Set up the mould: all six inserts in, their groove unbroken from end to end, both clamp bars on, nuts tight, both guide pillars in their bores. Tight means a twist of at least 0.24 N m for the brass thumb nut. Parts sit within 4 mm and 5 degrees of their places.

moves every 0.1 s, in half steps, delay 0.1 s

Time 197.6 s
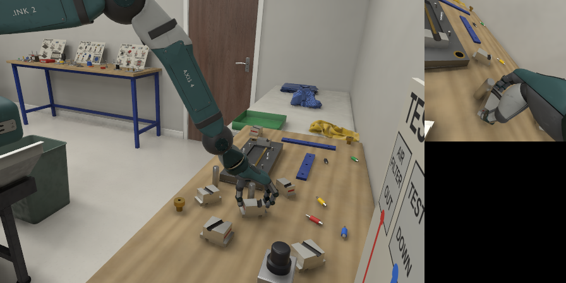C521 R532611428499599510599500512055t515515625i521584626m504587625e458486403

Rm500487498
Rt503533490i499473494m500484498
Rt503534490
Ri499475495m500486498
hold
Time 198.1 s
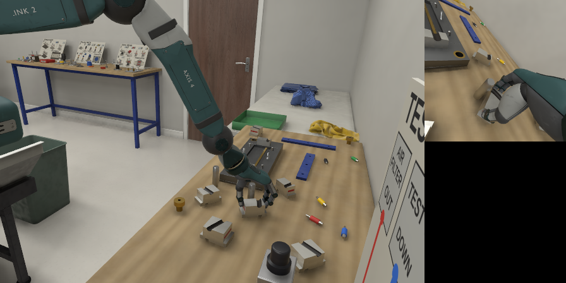C521 R532611428499600510599500512050t515517624i521581625m504582625e458486403

hold
R500488500
R499476498500502500500
R499462498
R499452496
R501446496
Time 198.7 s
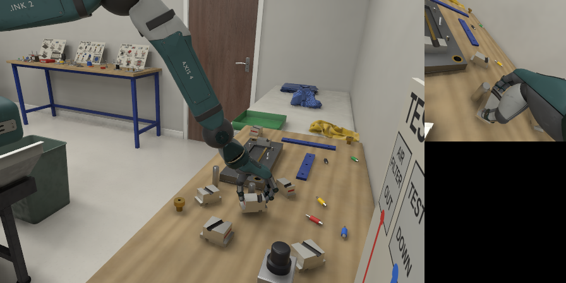C521 R532606427499599510599500511050t515516624i521581625m504582625e457482403

R501446496
R501448496500502500500
R498450494
R500448494
R501450496
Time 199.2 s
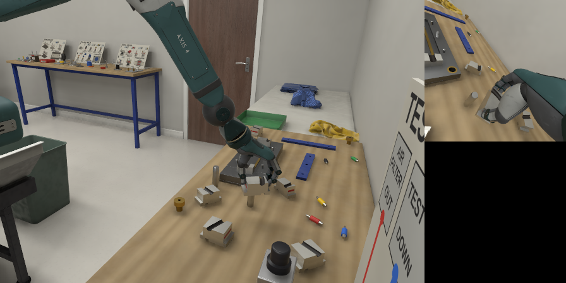C521 R532592426499599510599500510050t515516624i521581625m504582625e453471401

R501460498
R501472498
R499484498
hold
hold
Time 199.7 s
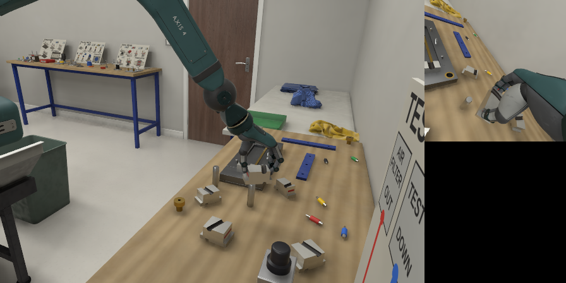C521 R532584425499599510599500510050t515516624i521581625m504582625e449464400

hold
B501500499
B505500499
B511500500
B518500500
B524500500
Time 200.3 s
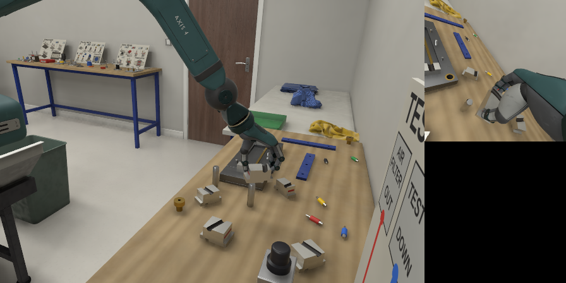C521 R534584428499599510599500510050t515516624i521581625m504582625e450464402

B529500500
B535500500
B540500500
B545500500
B550500500
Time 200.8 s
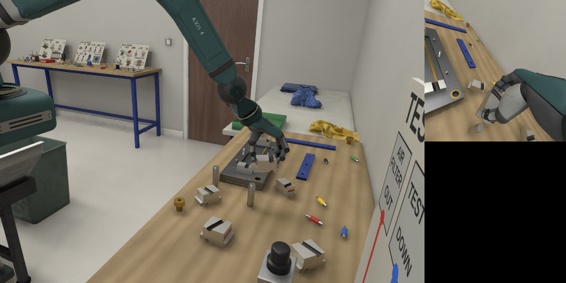C521 R542584445499599510599500510050t515516624i521581625m504582625e458464417

B554500500
B558500500
B562500500
B564500500
B567500500
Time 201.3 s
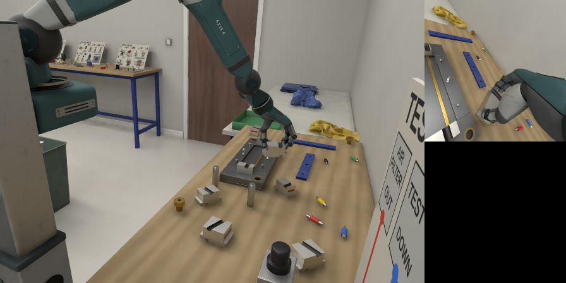C521 R555584474499599510599500510050t515516624i521581625m504582625e470464445

B570500500
B571500500
B572500500
B573500500
B573500500
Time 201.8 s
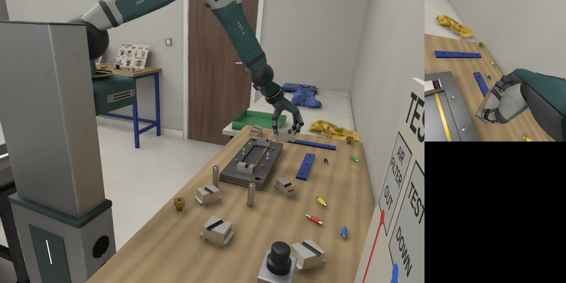C521 R571584509499599510599500510050t515516624i521581625m504582625e486464480

B572500500
B572500500
B571500500
B568500500
B566500500
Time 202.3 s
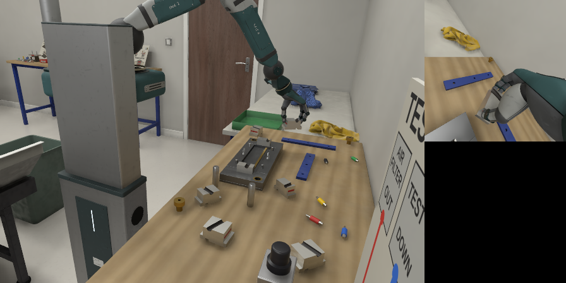C521 R588584545499599510599500510050t515516624i521581625m504582625e503464516

B564500500
B560500500
B556500500
B552500500
B548500500
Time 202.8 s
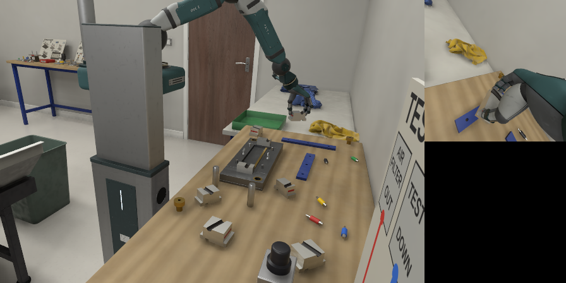C521 R602584575499599510599500510050t515516624i521581625m504582625e517464547

B543500500
B538500500
B532500500
B527500500
B521500500
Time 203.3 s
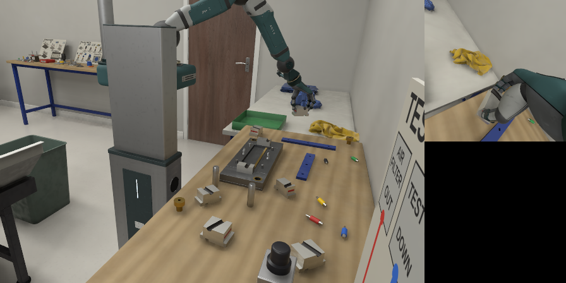C521 R611584594499599510599500510050t515516624i521581625m504582625e527464567

B515500500
Rm501486496 B509500500
hold
hold
R497498497
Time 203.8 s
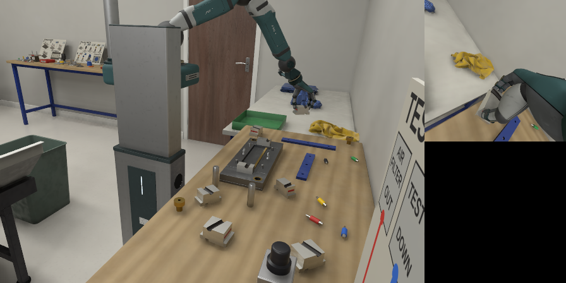C521 R613584599499599510599500510050t515516624i521580625m505581625e530464574

R486498487500502500500
R474498472500504500500
R457498454500508500500
R445498440502510499500
R441500435502512501500
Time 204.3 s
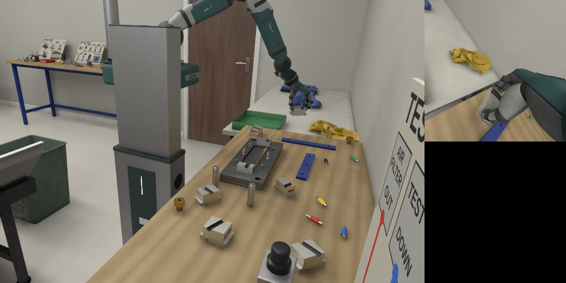C521 R606584592500599511600500506050t515516624i521580625m505581625e528461571

R443502434501512502500
R445502432501514502500
R445502432501514502500
R445504432501514502500
R445506432500514500500
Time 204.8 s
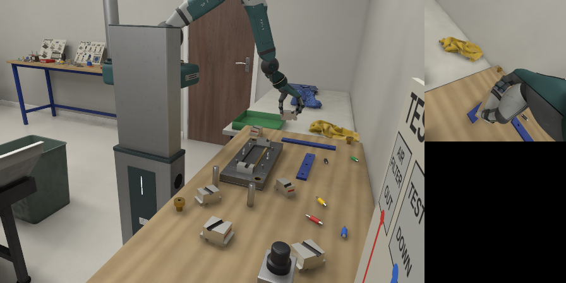C521 R590584574501599512600500493050t515516624i521580625m505581625e524453563

R444508430500516500500t504536489
R442510431500516500500
R440510431501516502500
R440510431501516502500
R441512433500518500500
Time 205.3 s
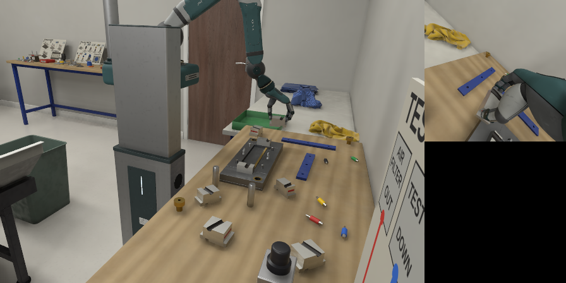C521 R574587556502599512598501478050t516516625i521580625m505581625e522450554

R441516433498518501500
R443524434499518502500
R448530437499518502500
R458528449500514500500
R470520465500510500500
